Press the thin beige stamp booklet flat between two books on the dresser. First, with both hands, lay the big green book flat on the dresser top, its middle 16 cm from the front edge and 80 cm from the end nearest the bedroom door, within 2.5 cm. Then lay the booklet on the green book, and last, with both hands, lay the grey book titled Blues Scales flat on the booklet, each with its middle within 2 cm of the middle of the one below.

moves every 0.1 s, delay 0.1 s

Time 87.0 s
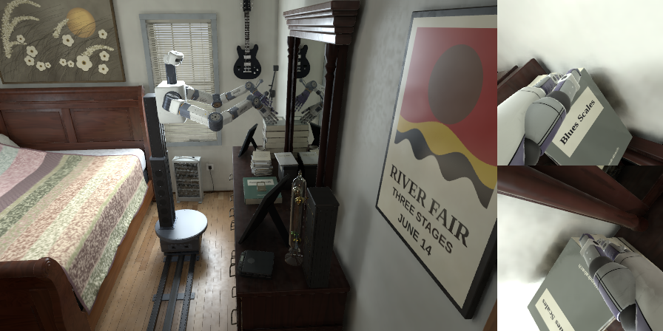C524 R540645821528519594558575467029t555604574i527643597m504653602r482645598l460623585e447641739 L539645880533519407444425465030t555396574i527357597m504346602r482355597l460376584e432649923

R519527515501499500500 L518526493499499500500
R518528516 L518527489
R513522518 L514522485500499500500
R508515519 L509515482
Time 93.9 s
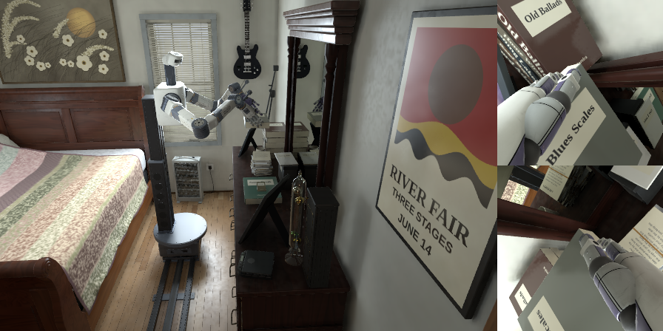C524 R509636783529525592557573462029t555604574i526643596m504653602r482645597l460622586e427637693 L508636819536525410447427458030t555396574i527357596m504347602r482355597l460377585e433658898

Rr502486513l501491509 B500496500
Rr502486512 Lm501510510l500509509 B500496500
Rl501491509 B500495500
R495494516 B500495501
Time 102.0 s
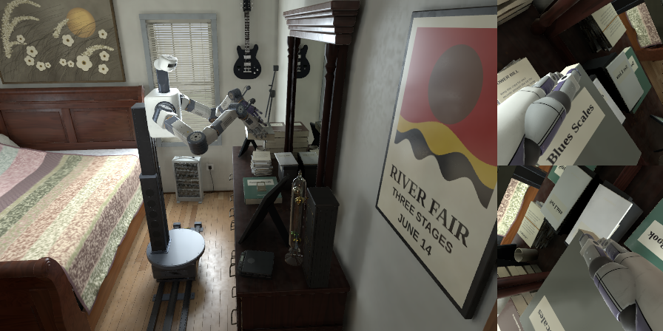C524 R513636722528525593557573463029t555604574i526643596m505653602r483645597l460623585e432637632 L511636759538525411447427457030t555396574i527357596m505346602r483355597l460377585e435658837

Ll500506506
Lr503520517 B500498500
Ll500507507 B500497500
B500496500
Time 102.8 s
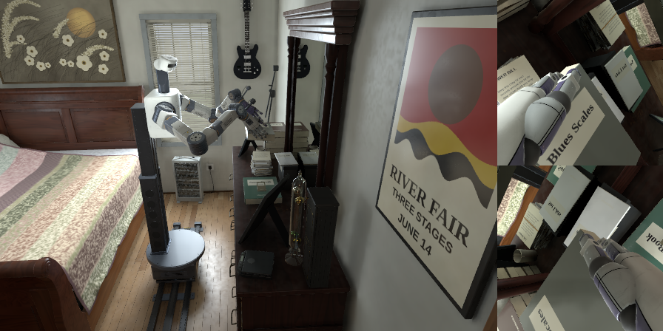C524 R513636720528525593557573463030t555604574i526643596m504653602r482645597l460623585e432637629 L511636756538525411447427457030t555396574i527357596m505347602r483355597l460377585e435658834

B500492500
Rl501493507 Lm500506507r503520517l499508508 B500492500
Lr503519516l500507507 B500491500
B500491500
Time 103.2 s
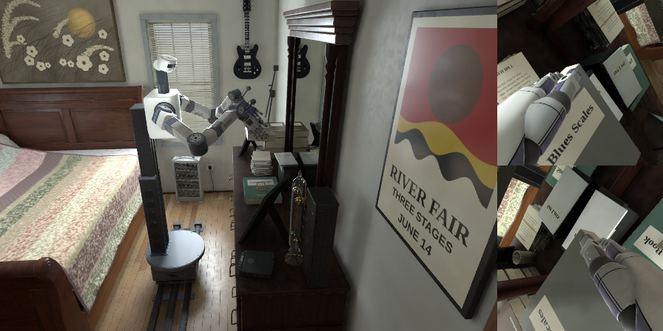C524 R513636716528525593557573463030t555604574i526643596m504653602r482645597l460623585e432637625 L511636753538525411447427457030t555396574i527357596m504347602r482355597l460377585e435658831

Rr503481517 Lr503520517l500508508 B500490500
Lm500506506 B500490501
B500490501
Rm500495507r503481517 B499490500
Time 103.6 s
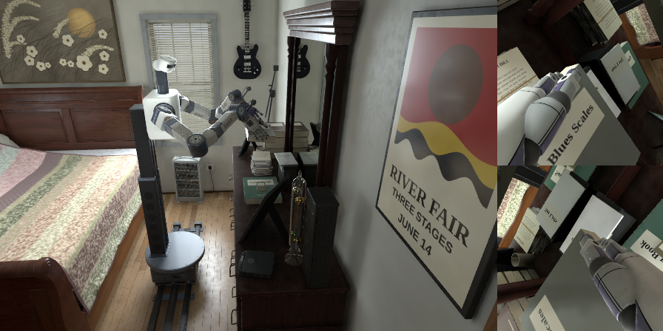C524 R513636712527525593557573463030t555604574i526643596m504653602r482645597l460623585e433637621 L512636749538525411447427457030t555396574i527357596m504347602r482355597l460377585e435658826

Lm501506506l500507508 B499489500
B501489500
Rm501490510 B500489500
Rm500494506 Ll500509509 B499490500
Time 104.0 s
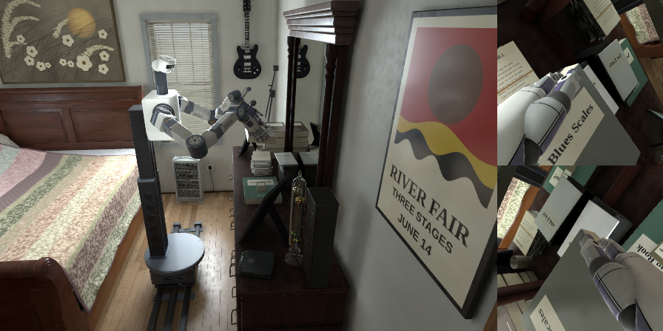C524 R514636707528525593557573463030t555604574i526643596m505653603r483645597l460623585e433637616 L512636744538525411447427457030t555396574i527357596m504347602r482355597l460377586e435658821

Rm500491509 Lr503521517l500510509 B500490501
Rm500496504r502481516l500493507 B500490501
Rm500496503 Ll500509508 B500490500
Rm500496503 Ll501506506 B500491500
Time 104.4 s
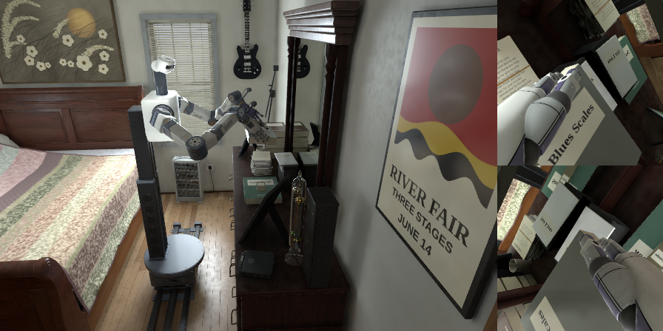C524 R514636703528525593557573463029t555604574i526643596m505652604r483644598l461622586e433637612 L512636740538526411448427457029t555396574i527357596m504347602r482356598l460378586e435657817

Rm500496503 Lr504520516 B500492500
Rm500496502 B500492500
Rr502482515 Lm501505506l501506506 B500493500
Rm500496502l499494506 Lr503520517 B500494501
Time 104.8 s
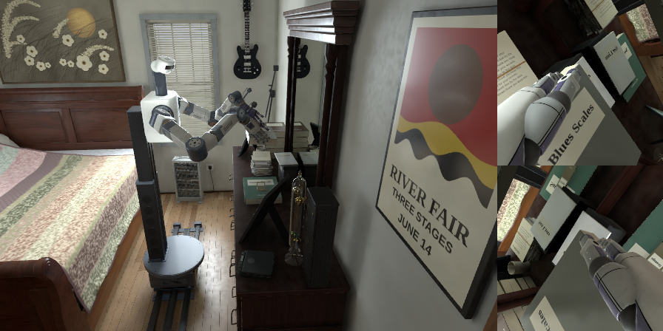C524 R514636700528525593557573463030t555604574i526643596m505653603r483645598l460623586e433637608 L512636736538526411448427457029t555396574i527357596m505347602r483356598l461378586e435657814

Rm500495503 Ll500506506 B500495501
Rm499498501 Lm500505505 B500495500
Rm500499501 Lm500505505 B500496500
Rm500496505 B500497500
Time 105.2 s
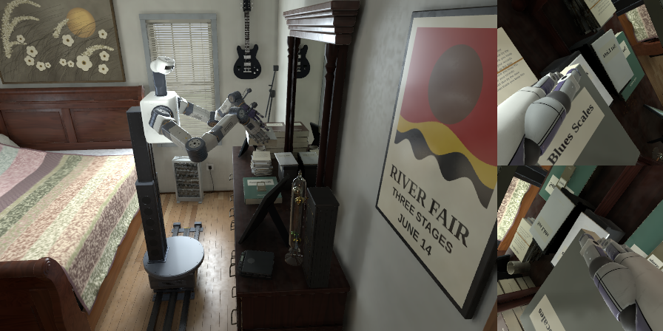C524 R514636698527525593557573463029t555604574i526643596m504653600r482646596l459623585e434637606 L512636734538525411447427457030t555396574i527357596m505347602r483355597l461377585e435658812

B500498500
Rm500495506l501492508 Lr502520518
Rm500498503r503480518 B500496500
Lm500505506l499507506 B499485500
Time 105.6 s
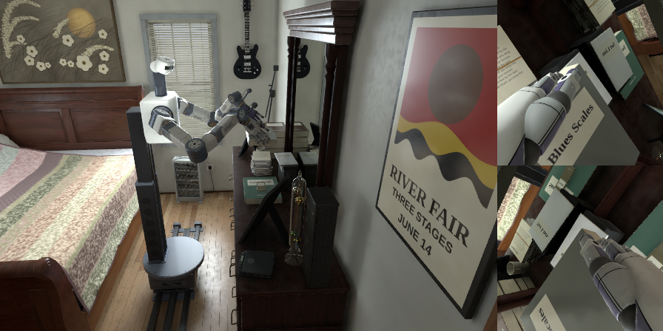C524 R514636697527525593557573463030t555604574i526643596m504653601r482646596l459623585e434637605 L512636733538525411447427457030t555396574i527357596m505346602r483355597l461377585e435658811

Rm500497504r504479518l501492508 B499469501
Rm500496505 Lr502520517 B500456502
Lm500506506l499507507 B499450502
Rm500495506 B499452501
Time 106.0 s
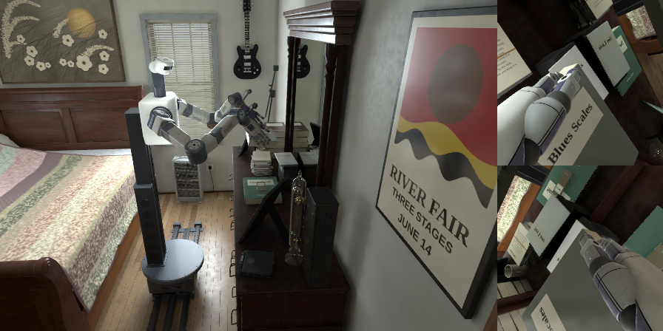C524 R515636685527525593558573464030t555604574i526643596m504654601r482646597l460623585e435637589 L513636721538525411447427457030t555396574i527357596m504346601r482354597l460377584e436658794

Rm500494507r504479518 Lr503521518l499507507 B499462501
Lr503521518l499507507 B499478501
Rr504478518 Lm501506506l499507507
Ll500507508
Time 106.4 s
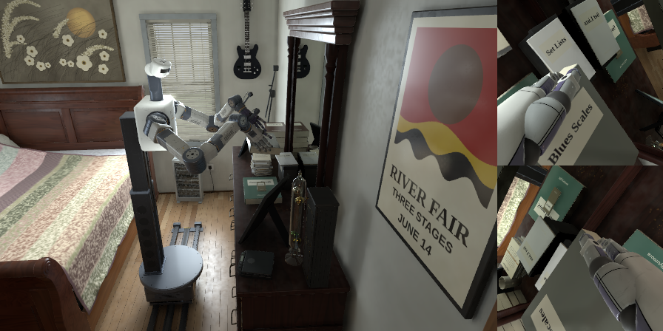C524 R516636667527525593558574464030t555604574i526643596m504654602r482645597l460623585e436637577 L513636703539526411448427456030t555396574i527357596m504346602r482355597l460378585e436658783

Rm500494506l500492508 Lr504521518
Ll500507507
Lr504522518l500507507
Lm501506506l500506506
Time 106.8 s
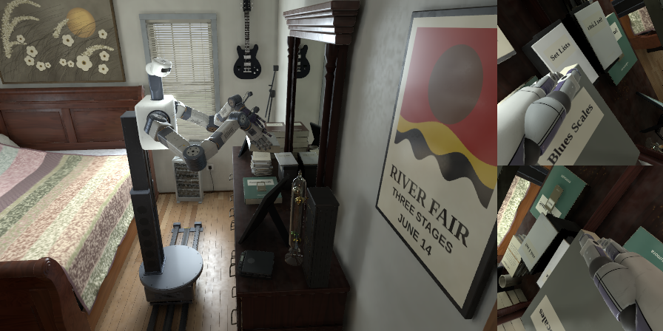C524 R516636671527525593558573463029t555604574i526643596m505653602r483644598l460622586e436637579 L513636708539525411448427456030t555396574i527357596m504347602r482355597l460377585e436658784

Ll500507507
Lm501506506
Lm501506507
hold
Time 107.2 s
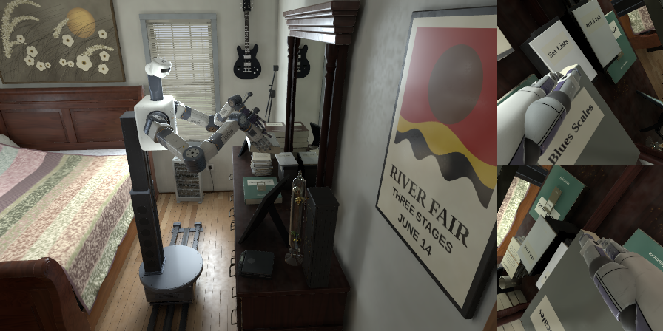C524 R516636670527525593558573463029t555604574i526643596m505653602r483644598l460622585e436637578 L513636707539525411448427456030t555396574i527357596m504347602r482355597l460377585e436657784

Rm500496505r503480517 Ll501506506
Lm501506506
hold
hold
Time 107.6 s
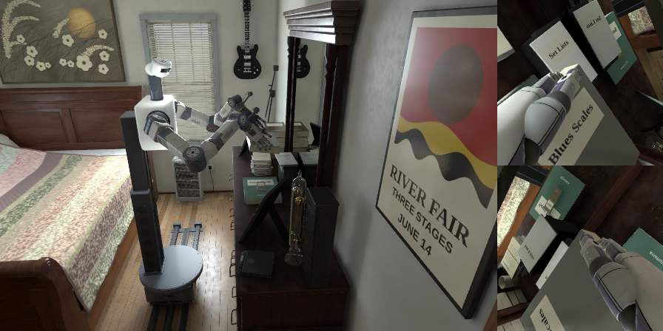C524 R516636670527525593558573464030t555604574i526643596m504653602r482645597l460623585e436637578 L513636706539525411448427456030t555396574i527357596m505347602r483355597l461377585e436657784

Rm500496505
R494498516 L496498485m500505506l499506506
R493503514508497498500m500497504 L495503483492504497500
R492512512508497497500m500496505 L494512481492504496500
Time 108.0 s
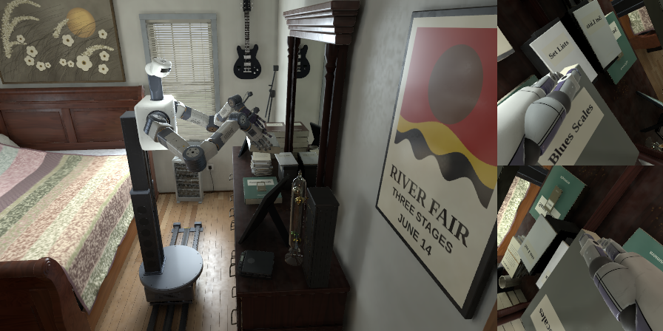C524 R515637670527525593558573463030t555604574i526643596m504654602r482645597l460623585e435638578 L513637707539525411448427456030t555396574i527357596m505346602r483355597l461377585e435659784

R492520510509497496500m500495505 L493520480493504494500
R490531509509497494500 L492531478493504493500m500505505
R489539508508497493500m500496504r504479518 L491539477492504492500
R488545507508497493500 L490545477492504491500
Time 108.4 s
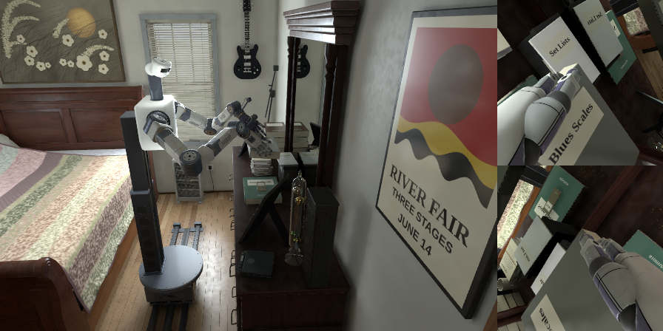C524 R514649668528523593562569464030t555604574i526643596m504654602r482645597l460623585e428644574 L512649704539524411443431456030t555396574i527357596m504346602r482355597l460377585e428668784

R487548507509498492500m500495505 L490549477492505491500m500506506
R487549508509498493500 L491549477493505492500
R489548510508497494500l501493507 L492548478493504494500
R493547512 L492547480492504495500m501506506
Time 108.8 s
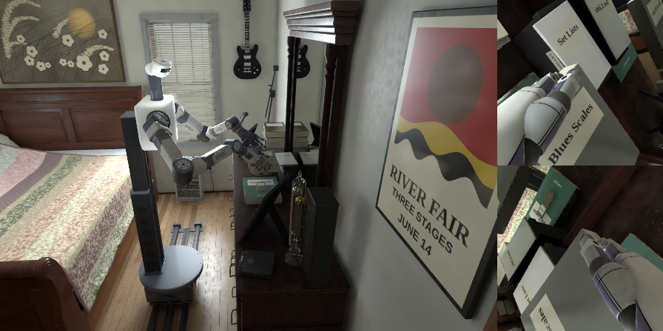C524 R512671664531520593568564463030t555604574i526643596m504654602r482645597l460623585e419653572 L510671701540521411436437457030t555396574i527357596m504347602r482355597l460377585e416680782

R493546514508496497500 L494547483
R494540516 L495541484
R494535518 L496535484m501506507r504522518
R495526518 L496526483
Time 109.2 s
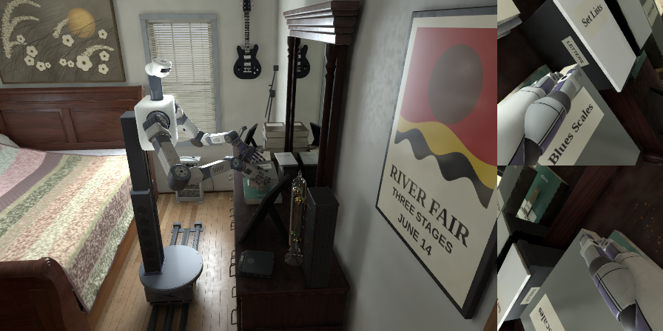C524 R511692663532520593569562463030t555604574i526643596m504653602r482645597l460623585e415661575 L510692700540520410435438457030t555396574i527357596m504347602r482355597l460377585e408686780

R494518518 L496518483
R495508518r504478518 L496508483
R495501518 L496502483
R495497519 L496497483
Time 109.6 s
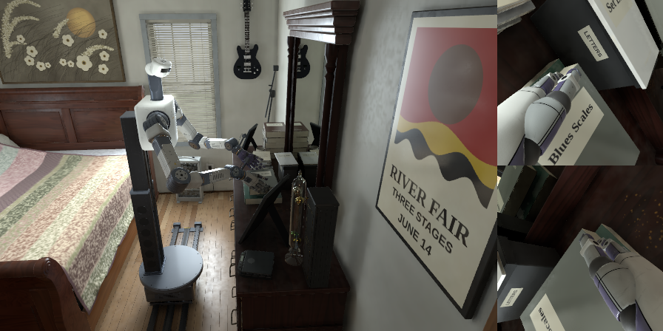C524 R511701663532520593569562463030t555604574i526643596m504653602r482645597l460623585e414664577 L509701700540520410435438457030t555396574i527357596m504346602r482355597l460377585e405688778

hold
Ll501505506
Rl502493507
Rm501495505
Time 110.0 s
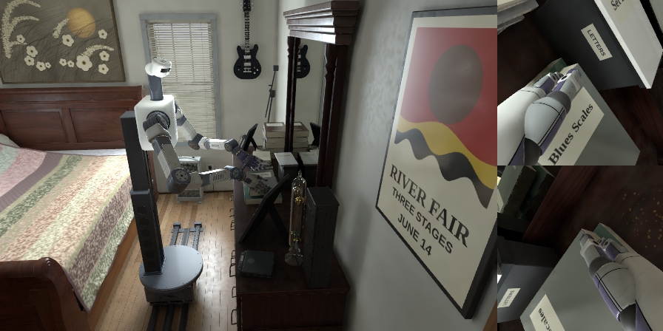C524 R511702664532520593569562463030t555604574i526643596m504653602r482645597l460623585e414665578 L509702700540520411435438457030t555396574i527357596m504346602r482355597l460377585e405688778

Ll501505505
R495493519m500495505l501494507 L497494483r504522519
R495495520m500495506r503479518 L497496483l500505505
R495497520 L497497482r503522519l500506506
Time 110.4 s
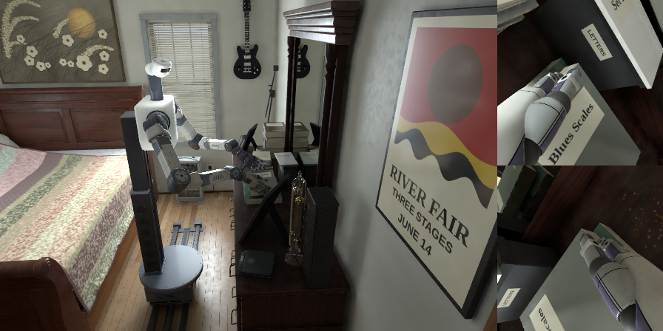C524 R511703664532520593569562463030t555604574i526643596m505653602r483645597l460623586e414665578 L510703700540520411435438457030t555396574i527357596m505346602r483355597l461377585e405688778

R495498519l501493507 L496497482l500506506
R495498519l501492508 L496498482r503522518
R495500520l500492508 L496500481
R495501520m499495505l499494506 L497501481
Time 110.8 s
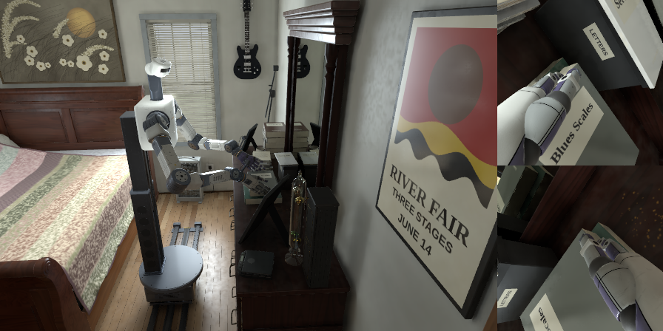C524 R511704664532520592570561462030t555604574i526643596m505653602r484645598l462622586e414666579 L509704700540520411434438456030t555396574i527357596m505346602r484355597l462377585e405689777

R499498500500500500500 L499498500500500500500m499507507r501522518l497505505
Rr501479517l498494505
Rm499500500r501484513l498497502 Lm499503502r501519514l498502501
Rm500504496r500488508l499504496 L499498494m499496495r501515510l500496496
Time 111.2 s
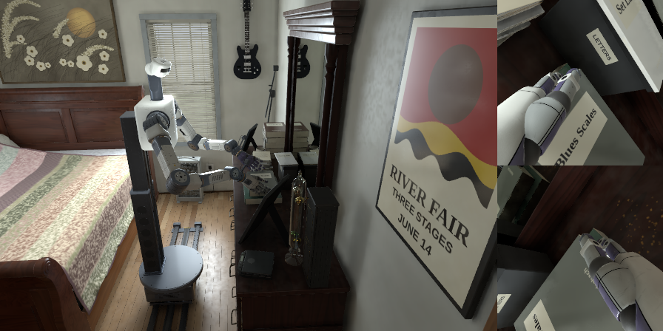C524 R511704662534524591569560459027t555604574i526643596m504649607r484637606l461616592e413667578 L510704702542524412436440453027t555396574i527357596m505353608r484363605l460382590e404689777

Rm500504495r500489508l499506494 Lm500494494r500514510
R499498505505498500500r499490507 L499497495495502500500r500513509l501496496
R499497502506498500500m500501498 L499497497494502500500r500512509
R497494499506497500500m500501499r499492506 L497494500493503499500r500510508l500499499
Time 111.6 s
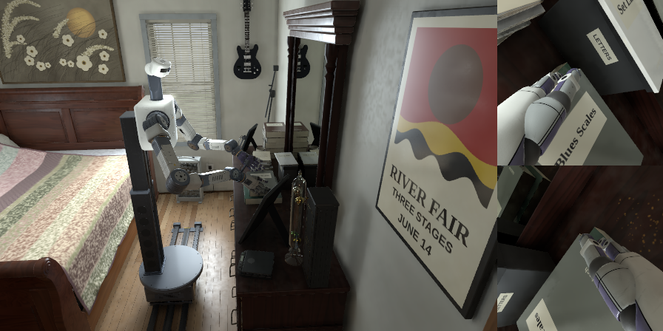C524 R511704662534521592569561461029t555604574i526643596m504653602r484638605l460622586e413666578 L510704702542521412435439455030t555396574i527357596m505347602r484363605l460378586e404689778

R495490496507497501500r499494506 L495490503493503500500r500509507
R492482493508497502500r499495504 L491482506493503501500r500508506
R487473490507498503500r499497503 L487474508493503502500r500506505
R482466489505498503500r500498502 L481467508494502503500r500504503e495491523
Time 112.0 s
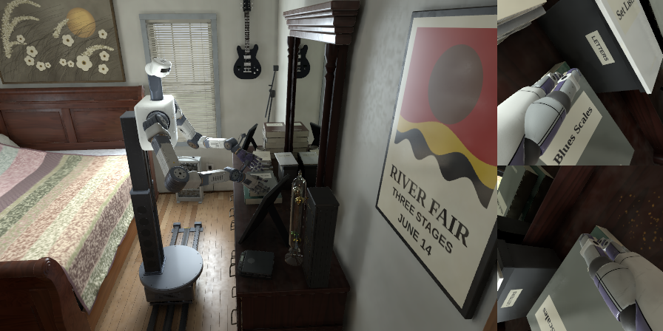C524 R508696658530514594568566468030t555604574i526643596m504653602r482634608l460622586e413658572 L506696705538514409435434462030t555396574i527357596m505347602r483368609l460377585e403687783

R477461490503498504500r500502498 L476461507495502504500r499499499
R472459491502498505500r500508492 L472459507497502505500r499492494
R469459492501498506500r500509491 L468459506499502505500r500491492
R466461492500498505500r500507493 L465460505500501505500r500491491
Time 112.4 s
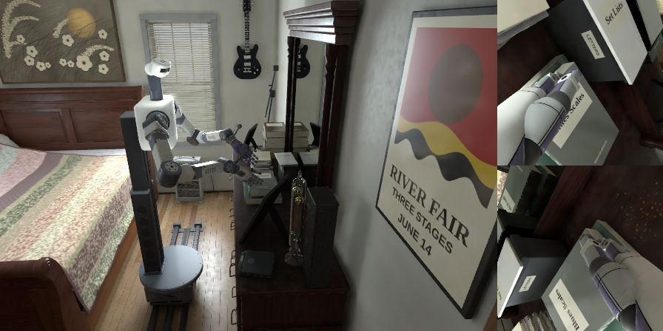C524 R496679654527514595563572471030t555604574i526643596m504653602r482643600l460622586e406646563 L493679708536514408440428465030t555396574i527357596m505347602r483361603l460377585e400683792

R463464492500499505500 L463463505500501505500r500493493e495490518
R465470492500499504500r500501498 L465469505499501504500e495490517
R471475493500499503500 L470475504499502503500
R479482495500499502500 L478482503500501503500
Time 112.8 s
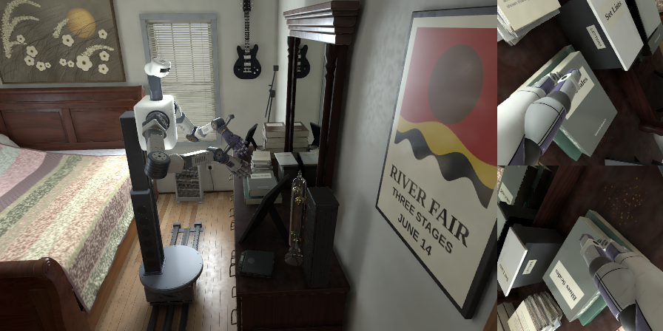C524 R482667651526516595560575471030t555604574i526643596m504653602r482644597l460622586e398631556 L479667710534515407443425467030t555396574i527357596m505347602r482355597l460377585e398680798

R486488497500499502500 L486488502500501502500
R493494499 L493493501
R497497499
R499499500
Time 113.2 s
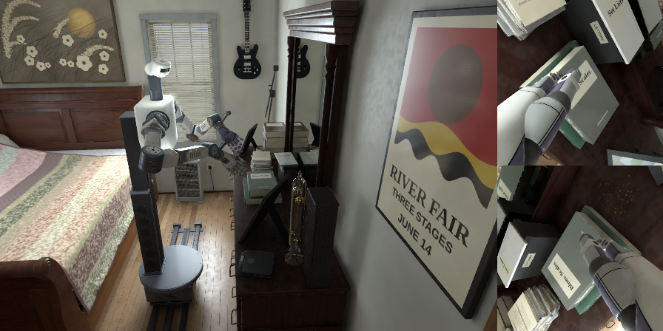C524 R479664650525516595559576472030t555604574i526643596m504653602r482644597l460622586e395626554 L477664710534516407444424467030t555396574i527357596m505347602r482355597l460377585e398679799

hold
hold
hold
hold
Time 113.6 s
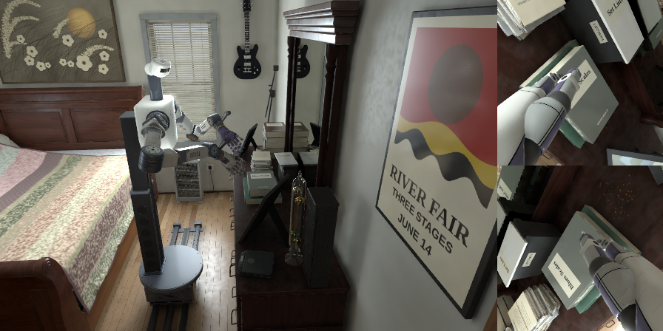C524 R479664651525516595559576472030t555604574i526643596m504653602r482644597l460622586e395626554 L477664710533516407444424467030t555396574i527357596m505347602r482355597l460377585e398679799

hold
hold
hold
hold
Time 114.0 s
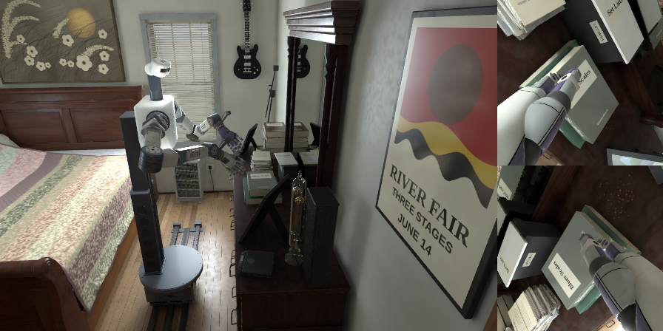C524 R479664651525516595559576472030t555604574i526643596m504653602r482644597l460622586e395626554 L477664710533516407444424467030t555396574i527357596m505347602r482355597l460377585e398679799

done
